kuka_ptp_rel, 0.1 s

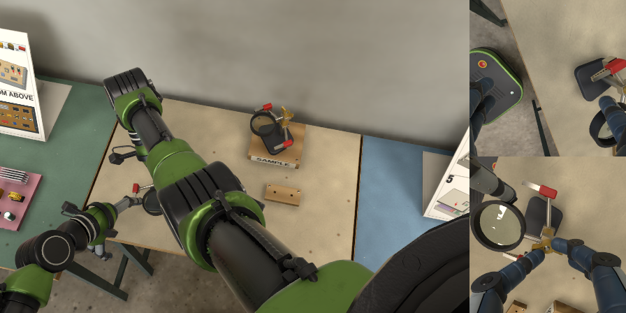R joints -24 33 42 4 -114 6, 521 -18 136, 0 -1 -100, 95 31 0, 17, tips 0 -12 145, 12 12 148, -12 31 146. L joints -15 -19 93 43 -29 127, 409 78 94, 20 -17 -96, 75 -61 26, 120, tips 0 69 146, 12 -68 146, -12 -68 147. Torso joints 843. Base. Camera 126 -136 995, 43 -6 -90, -10 -99 2

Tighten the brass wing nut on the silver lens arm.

R: PTP_REL {A1 1.07, A2 -1.42, A3 2.39, A4 5.03, A5 1.52, A6 8.48}
R: GRIP(17.1)
L: PTP_REL {A1 0.03, A2 0.01, A3 -0.01, A4 0.05, A5 -0.02, A6 -0.05}
L: GRIP(120.5)
